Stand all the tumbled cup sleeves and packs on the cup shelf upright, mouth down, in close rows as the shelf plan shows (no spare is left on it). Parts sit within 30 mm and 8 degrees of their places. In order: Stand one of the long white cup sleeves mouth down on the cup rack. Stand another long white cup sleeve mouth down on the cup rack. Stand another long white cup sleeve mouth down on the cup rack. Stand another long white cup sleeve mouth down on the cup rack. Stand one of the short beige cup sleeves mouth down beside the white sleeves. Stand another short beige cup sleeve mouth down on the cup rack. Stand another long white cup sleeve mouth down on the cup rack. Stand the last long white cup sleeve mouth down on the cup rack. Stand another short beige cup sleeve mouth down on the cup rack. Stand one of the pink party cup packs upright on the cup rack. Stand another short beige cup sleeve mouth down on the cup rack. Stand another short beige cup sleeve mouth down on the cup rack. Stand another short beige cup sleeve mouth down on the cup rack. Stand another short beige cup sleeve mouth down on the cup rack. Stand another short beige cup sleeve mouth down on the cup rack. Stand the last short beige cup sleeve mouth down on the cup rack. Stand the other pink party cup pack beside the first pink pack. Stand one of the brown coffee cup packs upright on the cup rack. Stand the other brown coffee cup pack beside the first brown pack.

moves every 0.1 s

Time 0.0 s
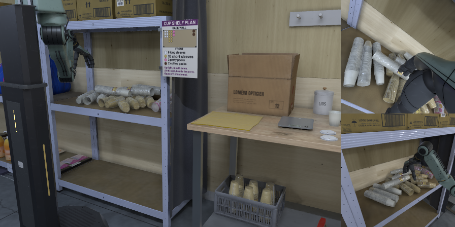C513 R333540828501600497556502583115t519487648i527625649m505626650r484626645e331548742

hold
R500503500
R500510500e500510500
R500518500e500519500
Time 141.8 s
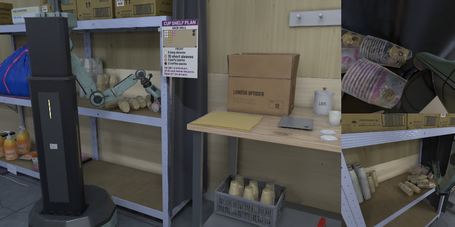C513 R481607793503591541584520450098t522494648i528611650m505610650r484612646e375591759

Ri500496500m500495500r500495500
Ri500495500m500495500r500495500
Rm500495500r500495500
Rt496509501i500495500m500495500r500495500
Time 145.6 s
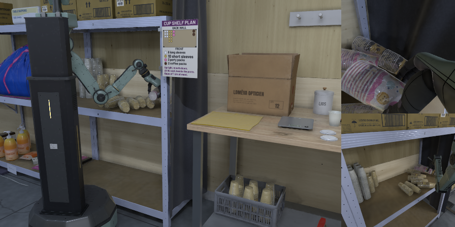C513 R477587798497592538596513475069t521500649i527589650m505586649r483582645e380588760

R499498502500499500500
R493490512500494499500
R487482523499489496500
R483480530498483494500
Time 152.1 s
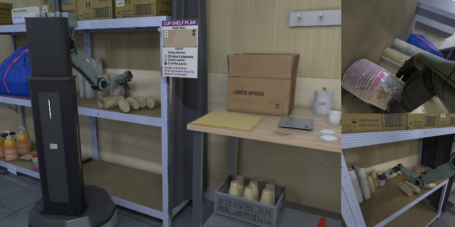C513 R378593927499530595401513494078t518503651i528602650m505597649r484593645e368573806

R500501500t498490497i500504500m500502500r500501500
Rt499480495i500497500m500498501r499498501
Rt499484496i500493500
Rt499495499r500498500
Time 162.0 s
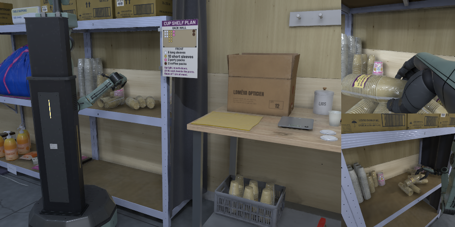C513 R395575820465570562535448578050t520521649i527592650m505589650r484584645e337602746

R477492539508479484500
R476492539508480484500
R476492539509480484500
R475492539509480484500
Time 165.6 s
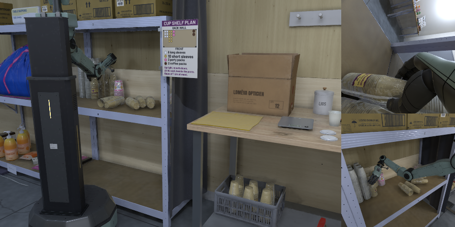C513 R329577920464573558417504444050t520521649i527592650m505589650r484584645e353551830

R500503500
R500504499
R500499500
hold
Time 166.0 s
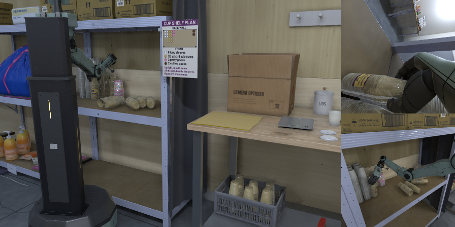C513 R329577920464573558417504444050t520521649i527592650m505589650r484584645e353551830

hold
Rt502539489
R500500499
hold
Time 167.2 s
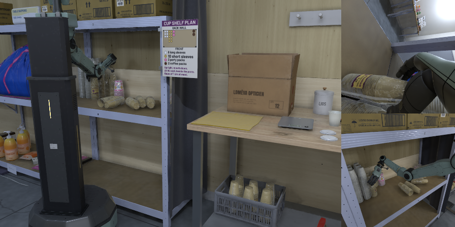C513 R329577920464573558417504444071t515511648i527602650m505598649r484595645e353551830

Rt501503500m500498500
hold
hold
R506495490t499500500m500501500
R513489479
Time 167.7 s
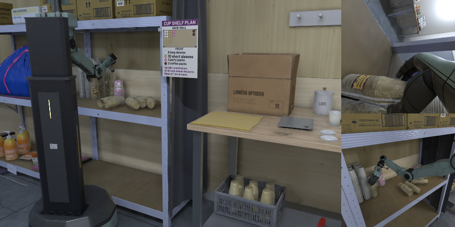C513 R330576918464573558417504444068t515512648i527601650m505596649r484593645e353552829

R519486470501501500500
R523485465501503502500
R526492460501506505500i500501500
R527499458501509508500t500501500
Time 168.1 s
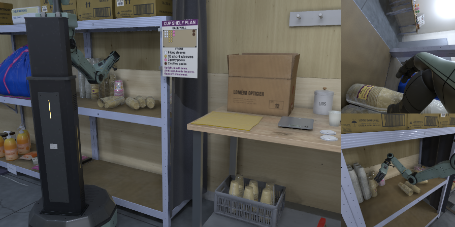C513 R339571903466571562414503449068t515512648i527601650m505597649r484593645e358564819

R529504454501511509500
R532507448500512510500
R534509445499513510500
R534510445499514510500
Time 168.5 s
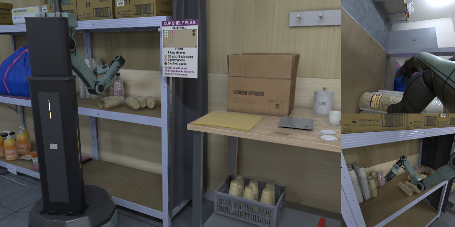C513 R353573881469566569406490467068t515512648i527602650m505597649r484593645e363581798

R533511445499514510500
R532511445499514509500
R532511445499514509500
R532512444499515509500
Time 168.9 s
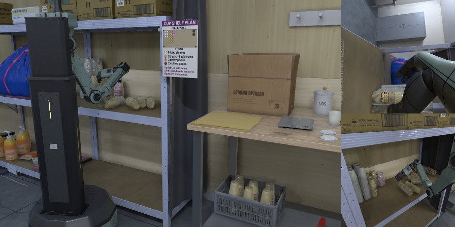C513 R367577857476562574403477488068t515512648i527602650m505597649r484593645e362592775

R531512444498515509500
R530512444498516509500
R529513445499516508500
R529515446499517508500
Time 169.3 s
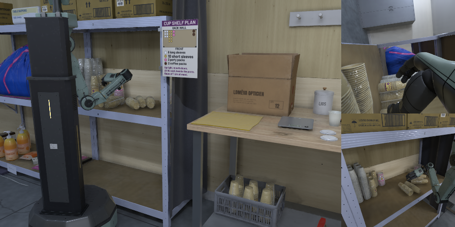C513 R381582833486560579407464512068t515512648i527602650m505597649r484593645e355598757

R526516451499516508500
R522518458499515507500
R515520471499512505500
R507522487499508504500
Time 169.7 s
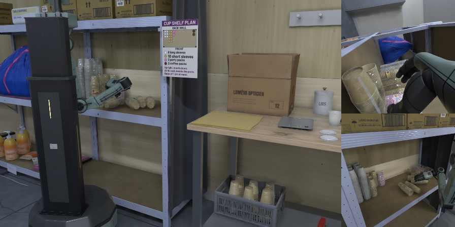C513 R390589815498560580417454531068t515512648i527602650m505597649r484593645e346601748

R502518498499505502500
R501509501
hold
R500500499
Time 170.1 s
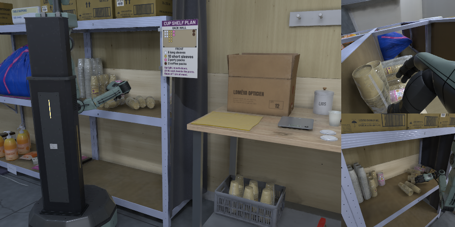C513 R391594815500560580419453535068t515512648i527602650m505597649r484593645e343601747

hold
R498504503t505497501i500501500m500505500r500510500
R496513510t505495501i500503500m500508500r500512500
R494520514499499500500r500511500
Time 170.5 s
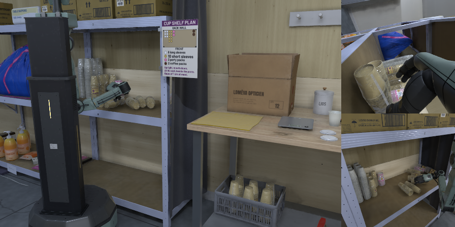C513 R390597817500560580419453535073t518510649i527603650m505601649r484601645e342601747

R493523516t501497500
R493522516
R494520513
R495517509500500500500
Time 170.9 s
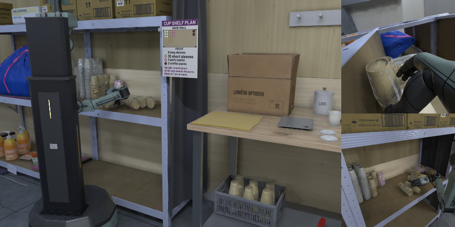C513 R387607824499561579419454535079t519507649i527605650m505605649r484606645e339601747

R496513508
R497508505
hold
hold
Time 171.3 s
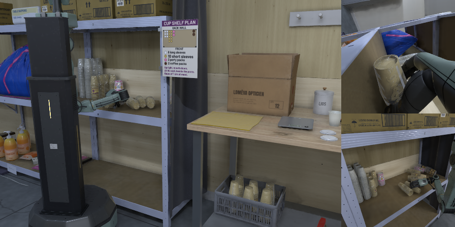C513 R386611826499561579419453535079t519507649i527605650m505605649r484606645e338602747

R500500500
hold
Rt500505500i500497500m500497500r500496500
Rt500506500i500495500m500495500r500495500
Rt500506500r500495500
Rt500505500i500495500m500495500r500495500
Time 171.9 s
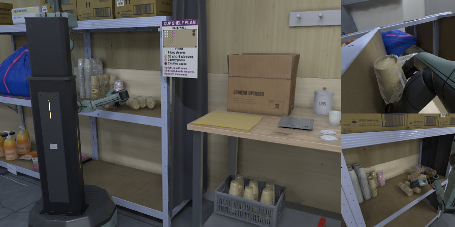C513 R386611826499561579419453535070t520512649i527601650m505601649r484601645e338602747

Rt500504500i500499500m500495500r500495500
Rt500499500m500495500r500495500
Rt500501500m500501500r500496500
Rt501516499i500491500m500497500
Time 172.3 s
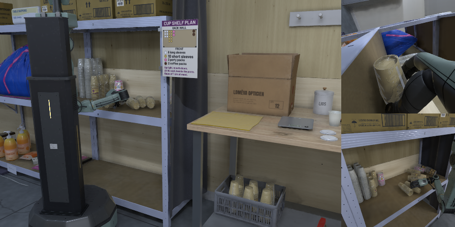C513 R386611826499561579419453535068t520512649i527600650m505598650r484596645e338602747

Rt502532495i500482498m500493499
Rt503542491i499476497m500488498
Rt503539491
R500495499t503540490i499473496m500485497r500497500
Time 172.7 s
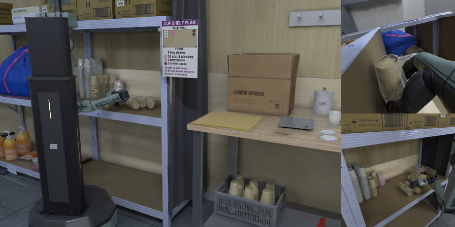C513 R386611826499561579419453535062t520518649i527600650m505598650r484595645e338602747

R502487498
R503478497499500501500
R503471498498500502500
R502469501496501502500
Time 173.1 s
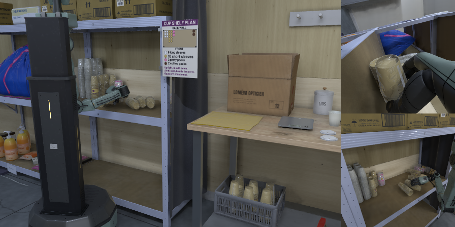C513 R387602825499562578419453536062t520518649i527599650m505598650r484592645e340601748

R501470507493503504500
R500473511491504505500
R498477511491504506500
R498485508494503504500
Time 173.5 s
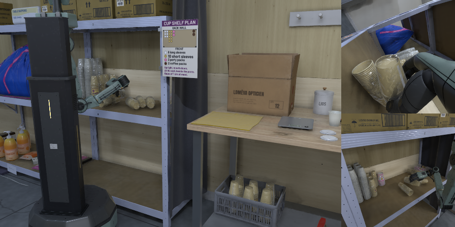C513 R387590829498572569425453547062t520518649i527599650m505598650r484592645e346600751

R499494504
R500498501
hold
hold
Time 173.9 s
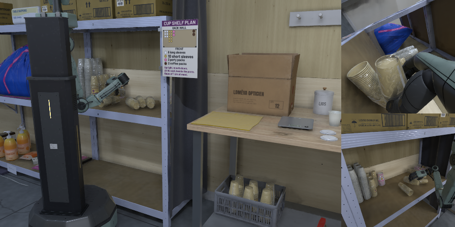C513 R387588830498574568426453548062t520518649i527599650m505598650r484592645e347600751

R495489510498503503500
R490477520495507506500
R485473526492511508500t501539490m501486497
R481474529490515510500
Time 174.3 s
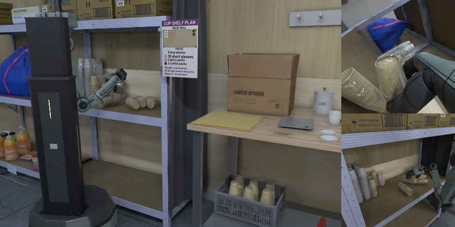C513 R383581837498579562435452559062t520518649i527599650m505598650r484592645e349600754

R477476531489518513500
R475478532490519515500
R474481532492520515500
R473485531493520515500
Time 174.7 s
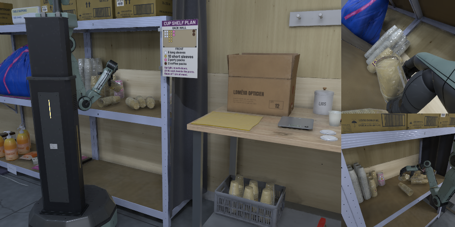C513 R372571852496588548466454582062t519518649i527599650m505598650r484592645e348599760

R472489529493520516500
R472493528494521517500
R472497527495521517500
R472501525496521516500
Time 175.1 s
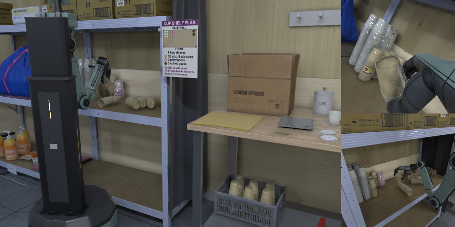C513 R360568865487591540505460592062t519518649i527599650m505598650r484592645e344599766

R472503525497521516500
R471504524497521516500
R470506523498522516500
R469508522500523515500
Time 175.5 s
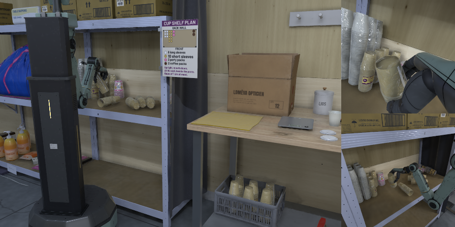C513 R348569877478588541543471585062t518518649i527599650m505598650r484592645e338598770

R469509521501523515500
R470510521502522515500
R470512522503522514500t504539490
R470513522503522513500
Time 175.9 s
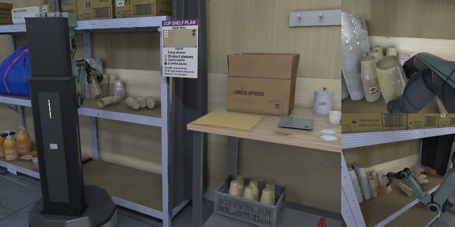C513 R335574887475582551575483564062t518518649i527599650m505598650r484592645e330598772

R471513521504521512500
R473514520505519511500
R477515520504516509500
R481515519503513507500
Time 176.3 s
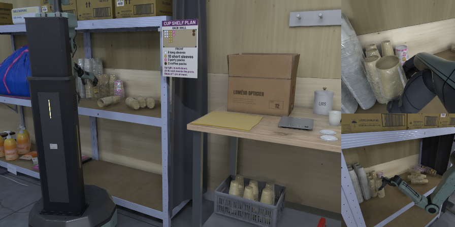C513 R324580896479574563592494538062t518518649i527599650m505598650r484592645e323596777

R487513517502508504500
R492511515501503502500
R496506509501501501500
R500502502
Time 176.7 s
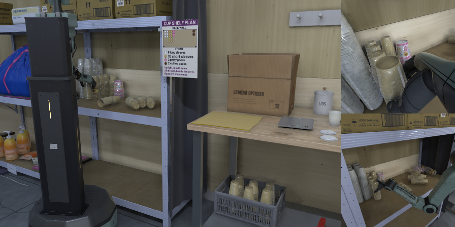C513 R320585902481572567595497530062t518518649i527599650m505598650r484592645e321595780

hold
hold
hold
R500501501499500500500t505539490
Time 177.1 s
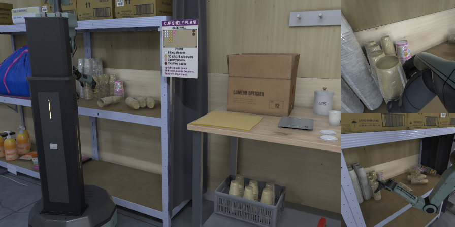C513 R320585902481572567595497530062t518518649i527599650m505598650r484592645e321595780

R499502503
R499502504499500500500
R499502504
R500502504499500500500
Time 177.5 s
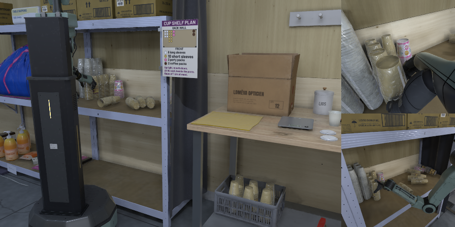C513 R320586904481573565595498530062t519518649i527599650m505598650r484592645e321594782

R500503504
R500503502499500501500
R499503500
R500503500
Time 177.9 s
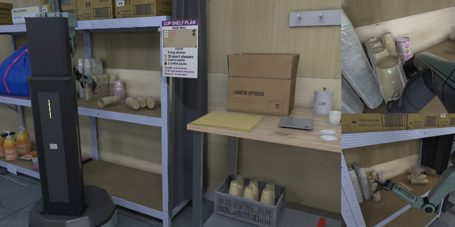C513 R320588905480574565595499530062t519518649i527599650m505598650r484592645e321594783

R500504500
R500504500
R500504499
R500499499
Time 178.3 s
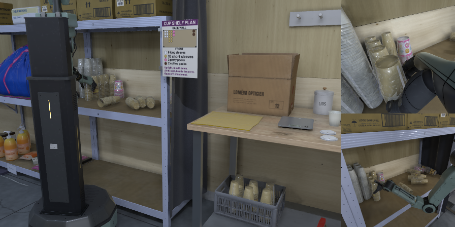C513 R320589905480573565595498530062t520518649i528599650m505597650r484592645e321594782

R500499500
hold
hold
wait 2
Rt495490499i500511500m500513500r500512500
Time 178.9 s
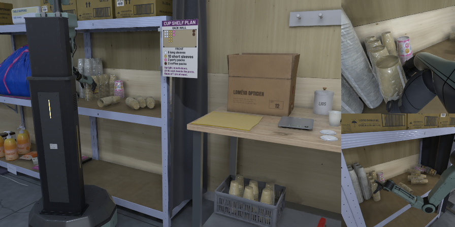C513 R320589905480574565595499530062t520518649i527599650m505597650r484592645e321594782

Rt494480499i500515499m500515500
R500500499t494481499i500517499m500516501
Rt497485499m500509500
Rt499499499i500499500m500499500
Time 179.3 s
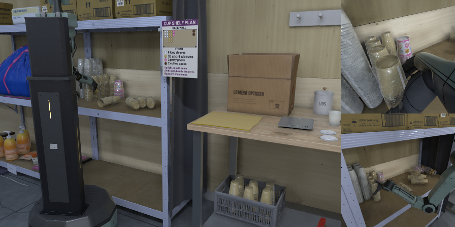C513 R320589905480574565595499530096t514499648i527616649m505613650r484603645e321594782

Rt500505500i500494500m500495499
Rt501508501
Rt501507501i500497501m500497500
hold
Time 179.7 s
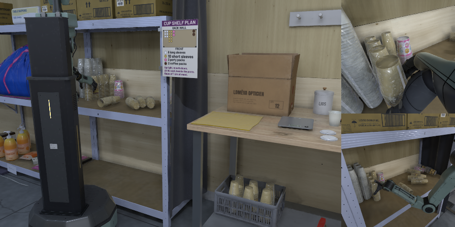C513 R320589905480574565595499530085t515506648i527610650m505609649r484604645e321594782

hold
R503495489i500499500
R507490477
R510486467500498499500
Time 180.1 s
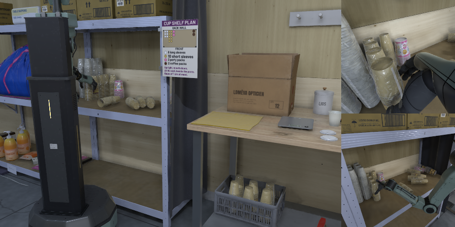C513 R321586900480574565595499530082t515508648i527609650m505608650r484604645e322595779

R514484463499495498500
R521487467496488495500
R528490474494480491500
R530493480494477488500
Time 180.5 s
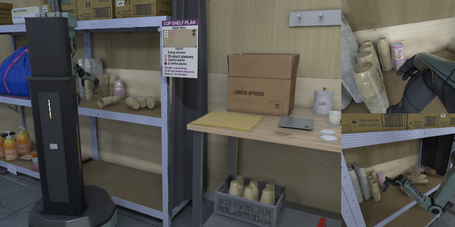C513 R330581886475578557588493548082t515508648i527609650m505608650r484604645e327599769

R529494484495476488500
R529495485496476488500
R529497486497476487500
R529497487498476487500
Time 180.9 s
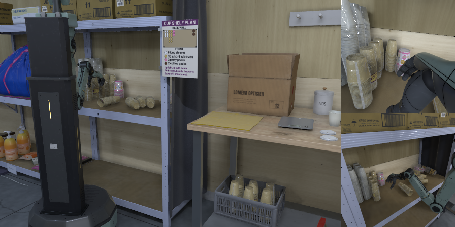C513 R341579879473587542562483577082t515508648i527609650m505608650r484604645e334600765

R529497487499476487500
R528498487500476487500
R527499487501477488500
R528500487501477488500
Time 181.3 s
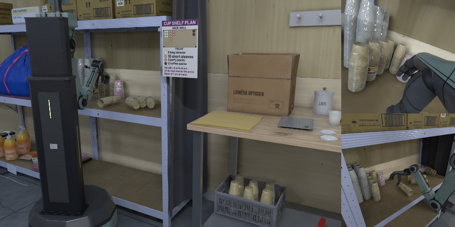C513 R353578872477592532525474593082t515508648i527609650m505608650r484604645e340599766

R528501487502476487500
R528501487503476488500
R527501487504476488500
R527502487504476488500
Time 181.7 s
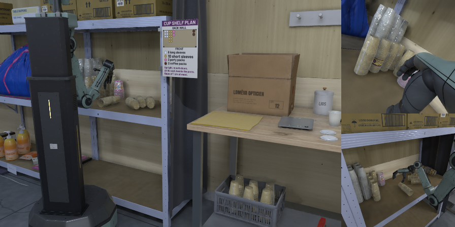C513 R365579866483594530484468593082t515508648i527609650m505608650r484604645e349597769

R526503487505476489500
R526504487506476489500
R526505487506476489500
R524506488506477490500
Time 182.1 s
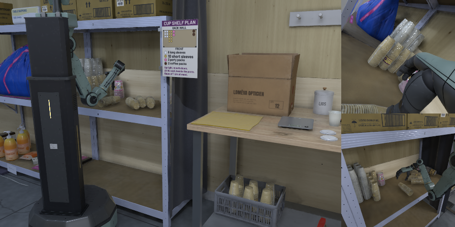C513 R377581859488593534446465576082t515508648i527609650m505608650r484604645e359594772

R522507490506478491500
R519510492505480492500
R515512494505483493500
R508515498504488495500
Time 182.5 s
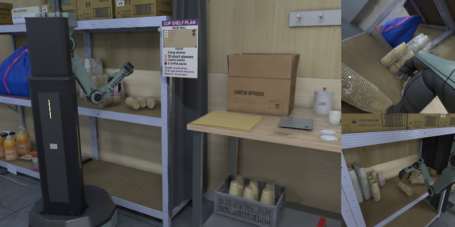C513 R385586854488591539421467552082t515508648i527609650m505608650r484604645e367591774

R503517502502493497500
R500512502
hold
R500500500499500500500
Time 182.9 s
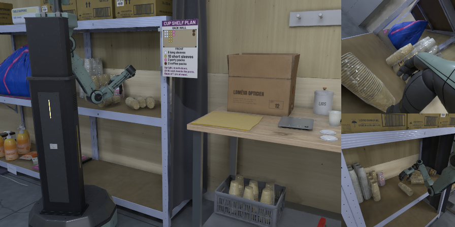C513 R386591855488591541417468546082t515508648i527609650m505608650r484604645e367591774

hold
hold
R497511502t504497500i500498500m500499500r500504500
R494522505
